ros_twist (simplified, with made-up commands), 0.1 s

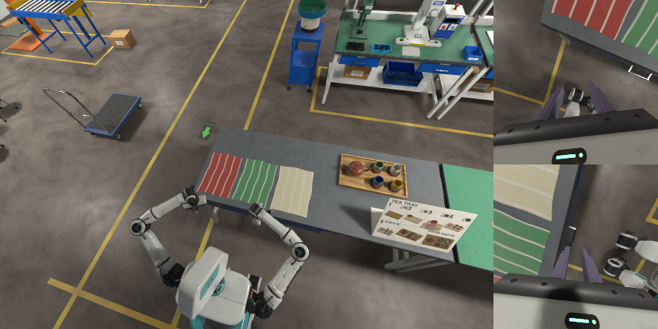R 492 -102 888, 12 1 -99, -98 -14 -12, 28. L 429 252 966, 0 -1 -100, 48 -88 0, 60. Base. Camera 85 -253 2284, 48 21 -85, 27 -96 -8

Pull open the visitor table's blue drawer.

right_twist: {linear: {x: 0.023, y: 0.072, z: -0.076}, angular: {x: 0.03, y: -0.06, z: -0.39}}
right_gripper: {position: 0.028}
left_twist: {linear: {x: 0.000, y: 0.000, z: 0.000}, angular: {x: 0.00, y: 0.00, z: 0.00}}
left_gripper: {position: 0.060}
cmd_vel: {linear: {x: 0.000, y: 0.000}, angular: {z: 0.00}}
